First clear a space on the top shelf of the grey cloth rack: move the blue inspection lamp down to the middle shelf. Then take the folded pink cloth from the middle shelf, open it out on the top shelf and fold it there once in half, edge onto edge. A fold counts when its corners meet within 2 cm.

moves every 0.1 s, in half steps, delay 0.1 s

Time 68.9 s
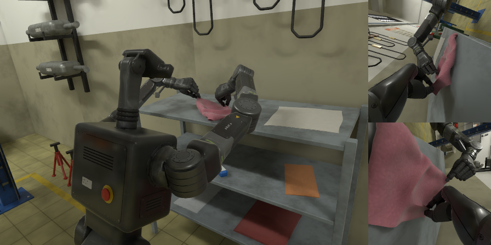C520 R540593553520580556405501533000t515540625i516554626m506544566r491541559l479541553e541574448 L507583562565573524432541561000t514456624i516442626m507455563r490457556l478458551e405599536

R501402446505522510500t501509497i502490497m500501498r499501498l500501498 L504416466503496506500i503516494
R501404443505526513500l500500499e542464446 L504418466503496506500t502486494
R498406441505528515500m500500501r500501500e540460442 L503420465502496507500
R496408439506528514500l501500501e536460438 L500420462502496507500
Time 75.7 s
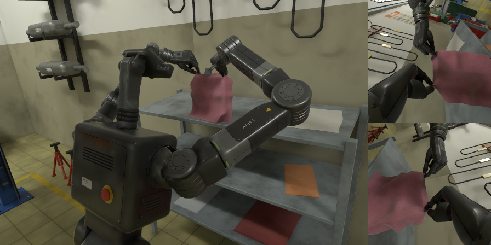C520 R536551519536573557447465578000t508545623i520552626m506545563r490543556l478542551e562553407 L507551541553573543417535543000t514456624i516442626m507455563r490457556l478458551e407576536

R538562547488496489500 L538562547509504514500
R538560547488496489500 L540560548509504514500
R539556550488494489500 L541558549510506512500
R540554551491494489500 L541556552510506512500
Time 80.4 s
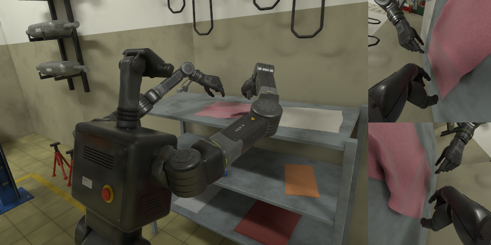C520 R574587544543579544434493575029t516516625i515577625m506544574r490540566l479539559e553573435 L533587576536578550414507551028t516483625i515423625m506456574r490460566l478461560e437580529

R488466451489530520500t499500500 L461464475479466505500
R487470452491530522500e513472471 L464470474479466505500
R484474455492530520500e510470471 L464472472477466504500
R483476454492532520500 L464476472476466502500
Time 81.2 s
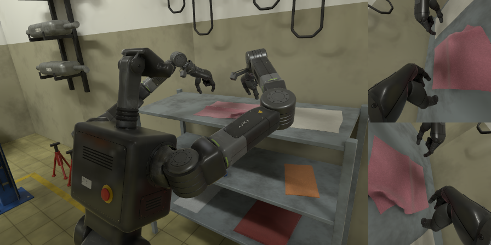C520 R567578526531593518475490596029t515516625i515577625m506544574r490540566l479539559e559562422 L518578565511593534401511504028t515483625i515423625m506456574r490460566l478461560e427575532

R476490464494530521500 L473492467477468501500
R476492467495530520500 L473492470480470501500
R478494471496526519500 L478494474483476501500
R482496478496522516500 L482496478486480501500
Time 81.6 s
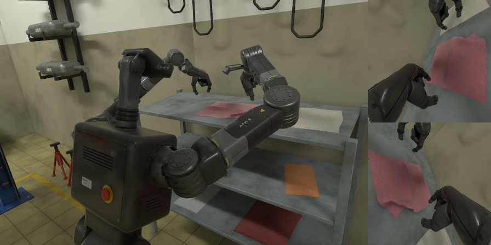C520 R562577519521597510497491600029t515516625i515577625m506544574r490540566l479539559e560559418 L513576559505597522402509482028t515483625i515423625m506456574r490460566l478461560e423573533

R487496482496516513500 L488496483489484500500
R491496489 L493496490
L496498496497498500500
R499498499500500500500 L497498497
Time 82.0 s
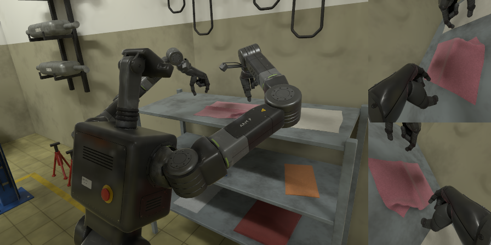C520 R560576516514599506506493600029t515516625i515577625m506544574r490540566l479539559e561558417 L511576556503599516404507472028t515483625i515423625m506456574r490460566l478461560e422573533

hold
hold
hold
R487508488494506503500 L488506481496494504500
R477520478488514508500e497494503 L477518460489488509500
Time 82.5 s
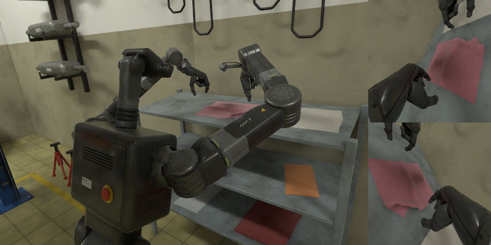C520 R560577516514599506507493600029t515516625i515577625m506544574r490540566l479539559e560558417 L510576556502599515404507472028t515483625i515423625m506456574r490460566l478461560e422573533

R469530469483520512500e499490501 L468528443486482512500
R465532467481522515500 L464530436484480515500
R466536466479522513500 L462532432482478516500
R468538470481520512500 L462534435482480516500
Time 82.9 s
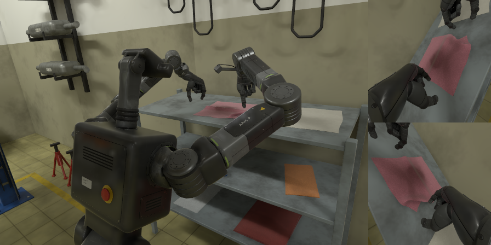C520 R553583510505600493520506598029t515516625i515577625m506544574r490540566l479539559e560557416 L504582545493600506408495461028t515483625i515423625m506456574r490460566l478461560e419575534

R475542477486514509500 L471540449486484512500e489512503
R484542485492508506500 L480542465490490507500
R494536492 L488540481495494506500
R498528496 L495534490497498503500
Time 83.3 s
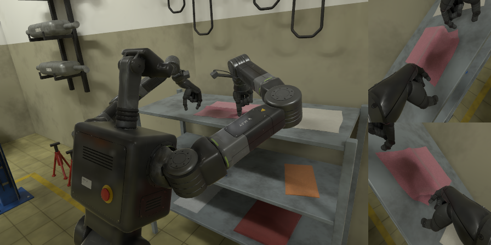C520 R549591506499599484528515595029t515516625i515577625m506544574r490540566l479539559e561558416 L498591535485599496413485452028t515483625i515423625m506456574r490460566l478461560e416577535

R500514497 L498520496
R499504499
hold
hold
hold
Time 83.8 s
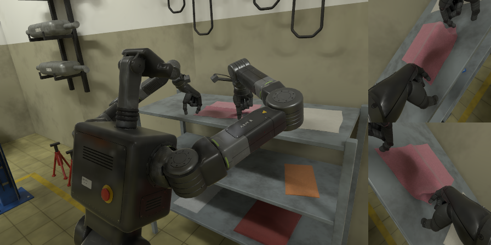C520 R549594506499599484528515595029t515516625i515577625m506544574r490540566l479539559e562560416 L498594535485599495414484452028t515483625i515423625m506456574r490460566l478461560e415580535

R499500499 L500500500
R499504499 L500504500
R498506496 L500506497
R500504497
R500504494 L497504497
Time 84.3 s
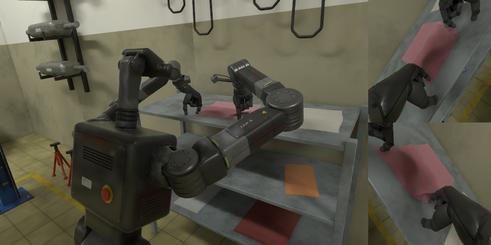C520 R549595506499599484528515595029t515516625i515577625m506544574r490540566l479539559e562561415 L498595535485599495414484452028t515483625i515423625m506456574r490460566l478461560e415580535

R498504490 L497504497
R498504482 L494504495
R496502472 L494502492i500500501
R494502465 L491502489
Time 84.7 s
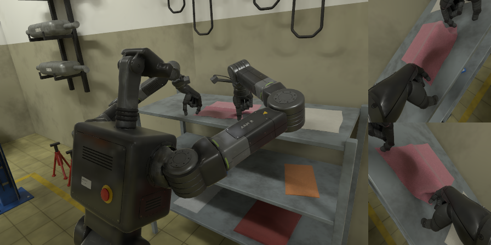C520 R549595505499599485528515595029t515516625i515577625m506544574r490540566l479539559e563561414 L497595534485599496414485452028t515483625i515423625m506456574r490460566l478461560e415581535

R494502459 L490502488
R494502459 L487504488
R494502459 L488504489i501500500
R495502468i499500501 L491502489
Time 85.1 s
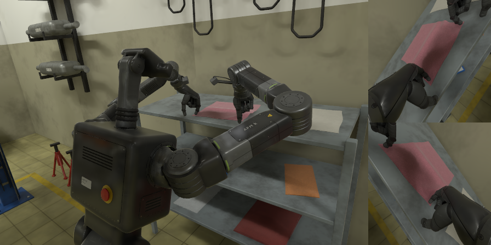C520 R547595498499599485528515595029t515516625i515577625m506544574r490540566l479539559e565562408 L496595533485599496414485452029t515483625i515423626m506456574r490460566l478461560e414581536

R496500475 L494502492
R498502485 L494502495i500501500
R498502490i500499500
hold
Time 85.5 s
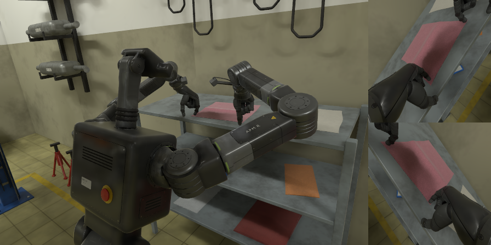C520 R547595493499599485528514595030t515516625i514579626m506544574r490540566l479539559e566562404 L495595531485599496414485452029t515483625i515422626m506456574r490460566l478461560e413581536

Ri501497500
hold
R501498499497502500500 L500498500i500502500
R503476506499504501500i501497500 L503478506499496499500
R509456517503506503500i500497499 L510456515498492496500
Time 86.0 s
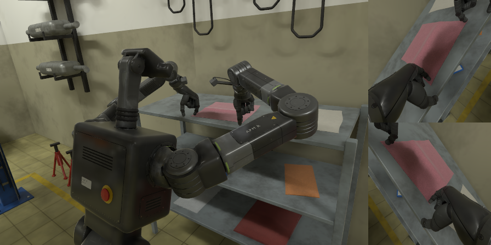C520 R547595493499599484529515595029t515516625i515577626m507544574r490540566l479539559e566562404 L495595531485599496414485452028t515483625i515423626m506456574r490460566l478461560e413581536

R518456542509510505500i500500499 L525456532498482490500
R529478563514516508500 L540476548498472485500i500499500
R537494575516520509500i500502500 L549496559495466482500
R540500578517520511500e487508540 L552500562496464480500
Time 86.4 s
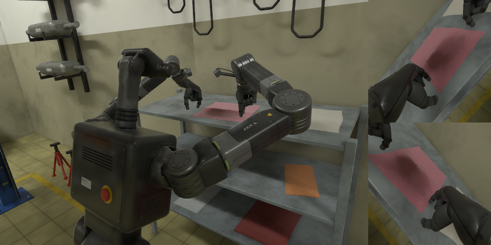C520 R551589502493599491536511593029t515516625i515576625m506544574r490540566l479539559e564560409 L501589539493599492420490440028t515483625i515424626m506456574r490460566l478461560e417578535

R537502578519520509500 L549502562496464480500
R537506575517520508500 L549506559496466480500
R536516567514518508500 L544518555497472483500e524510495
R535526557513516507500 L539528550499480486500
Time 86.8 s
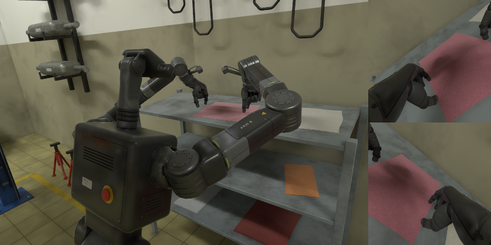C520 R559590518486599503548504588029t515516625i515577625m506544574r490540566l479539559e561562418 L512590551508599488436496424028t515483625i515423626m506456574r490460566l478461560e422579534

R528530540510512504500 L528528537501486490500
R519526526506508503500 L519524523500492494500
R510514512 L509514511500496497500
R503504503
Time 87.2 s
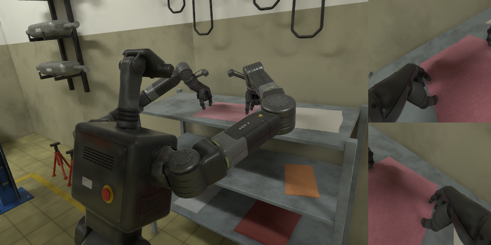C520 R565595526483598509554501584029t515516625i515577625m506544574r490540566l479539559e560567423 L518596558514598488442499418028t515483625i515423626m506456574r490460566l478461560e425582533

R499500499501500499500
hold
hold
R500500497 L499502499
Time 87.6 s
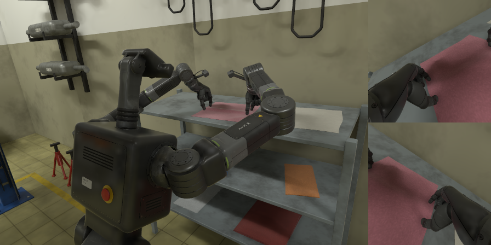C520 R565596527484598510554500584029t515516625i515577625m506544574r490540566l479539559e560567424 L518596558515598489443499418028t515483625i515423626m506456574r490460566l478461560e425582533

R500504497501500499500 L499506499501500499500
R499508499 L499508499
R499510499 L499510499
R499512499t500501500
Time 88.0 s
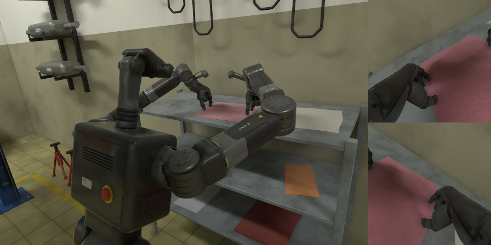C520 R565596527484598511554499584029t515516625i515577625m506544574r490540566l479539559e560567423 L518596558516598489443500418028t515483624i515423626m506456574r490460566l478461560e425583533

Lt500501500
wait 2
Lt500501500
R500510500
R500508500 L501508499499500501500
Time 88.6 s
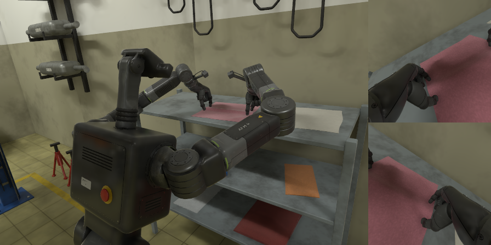C520 R565596526484598511554500584029t515517624i515577625m506544574r490540566l479539559e560568424 L518596558516598489443500418028t515483624i515423625m506456574r490460566l478461560e425583533

Li499500500
hold
Ri499500501 Lt500501501
Li500499500
hold
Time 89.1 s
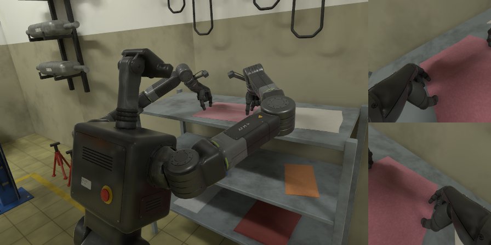C520 R565596527484598511554500584029t515516625i515576625m506544574r490540566l479539559e560568424 L518596558516598489443500418028t515483624i515424625m506456574r490460566l478461560e426583533

R499508499499500501500 L499508499
Ri500501500
hold
Rt500503500i500495500 Lt500497500i500502500
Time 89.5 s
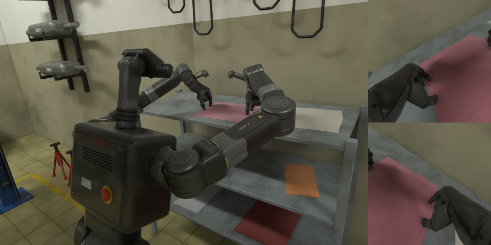C520 R565596527484598511554499584028t515517625i515576626m507544574r490540566l479539559e560568424 L518596558515598488443499418028t515483625i515423625m506456574r490460566l478461560e426583533

Rt500505500i500494500 Lt500495500i500505500
Rt500506500i500493500 Lt500495500
Rt500505500i501493500 L500508500t500495500i500505500
Rt499505500i500493500 Lt500494500i500505500
Rt499505500i500493500 Li500505500
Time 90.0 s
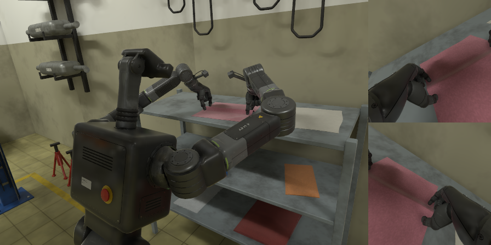C520 R565596527484598511554499584020t516522625i515570626m507544574r490540566l479539559e560568423 L518596558515598488443499418023t516480625i515428625m506456574r490460566l478461560e426583533

Rt499505500i500493500 Lt499494499i500505500
Rt500506500i501493500 Lt499494499i500505500
Rt500506500i501493500 Li500505500
Rt500506500i501493500 Lt499496500i500505500
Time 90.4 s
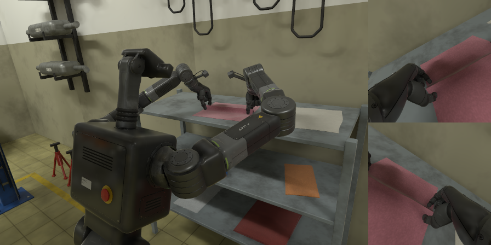C520 R565596527484598511554499584011t515527625i515562626m507544574r490540566l479539559e560568423 L518596558516598488443499418014t516474624i515433625m506456574r490460566l478461560e426583533

R499508499499500499500t499506500i500493500 Li500505500
Rt499506499i500493499 Lt499497500i500505500
Rt500506499i501493498 Lt499496500i500505500
Rt499506500i501494498 Li501505500
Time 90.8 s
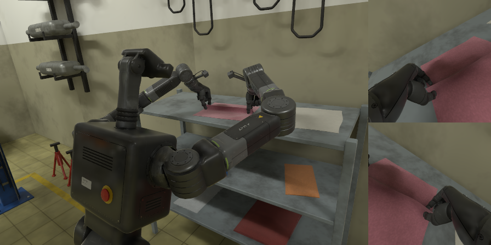C520 R565596527484598511554499584000t516534625i516554626m507544574r490540566l479539559e560568423 L518596558516598489443500418008t516470624i516439626m506456574r490460566l478461560e425583533

Lt500496500i501505500
Rt499500500 Lt500496500i501505500
Rt500506498r500500499 Lt499496500i500505500
Rt500508497i501492497m500500497r500500497l500500498 Lt499496500i500505499
